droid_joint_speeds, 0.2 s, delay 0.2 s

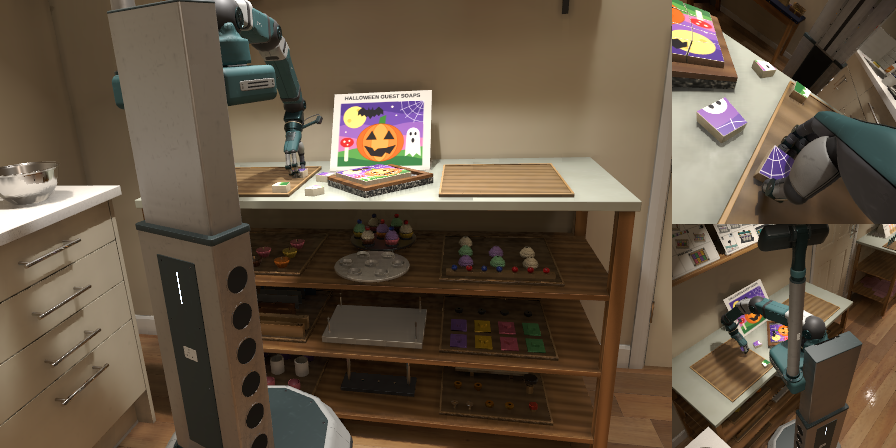R joints -25 87 49 75 -166, 540 195 31, 14 -10 -99, -97 -23 -12, 38, tips 15 20 124, 21 72 126, 4 73 125. Torso joints 876. Base. Camera -831 -954 402, 77 56 -31, 57 -82 -6

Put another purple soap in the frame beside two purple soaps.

[0.00, -0.27, 0.29, -0.02, 0.03, 0.77, 0.000, 0.000, 0.000, 0.000, 0.000, 0.000, 0.000, 0.000, 0.000, 0.000, 0.000, 0.000, 0.00]
